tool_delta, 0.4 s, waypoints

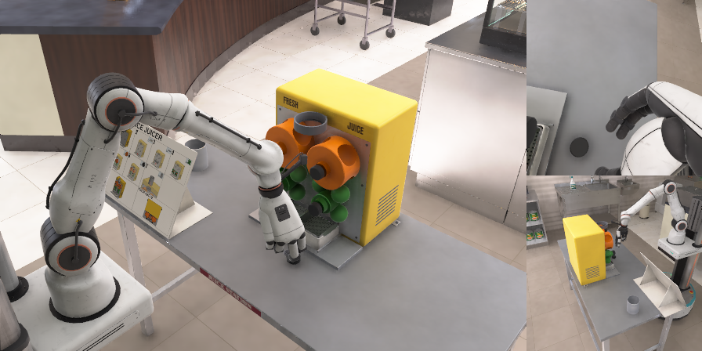R 52 1003 1165, -6 89 46, 41 44 -80, 57, tips 21 28 176, 34 106 178, 9 106 178, -14 57 94, -30 55 84. Base. Camera 1135, -1 56 83, 100 1 0

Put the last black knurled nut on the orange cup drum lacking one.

R508513533477481457501t500500500i500501500m500500500r500500500l500500500 B500500500
